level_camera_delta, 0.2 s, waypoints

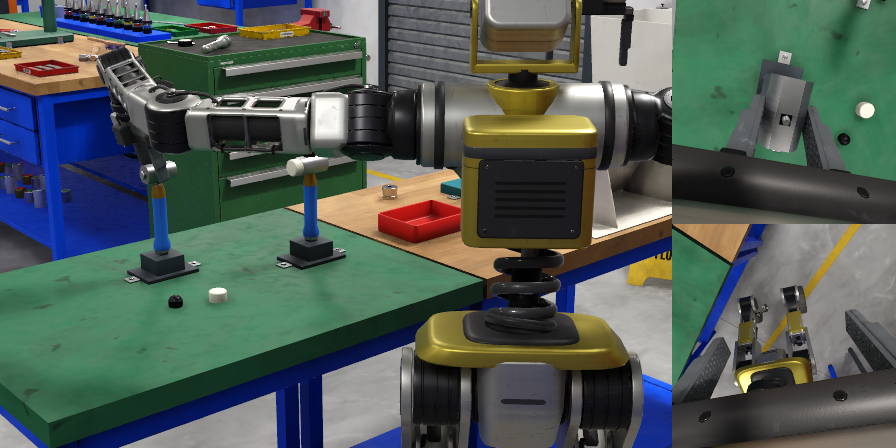R 413 276 1794, 0 100 0, 100 0 -8, 110. L -334 494 1909, 23 95 19, 63 0 -78, 36. Base. Camera 689, 0 30 95, 100 1 0

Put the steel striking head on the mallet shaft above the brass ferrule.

R500500500 L500505500500500500490 B500500500
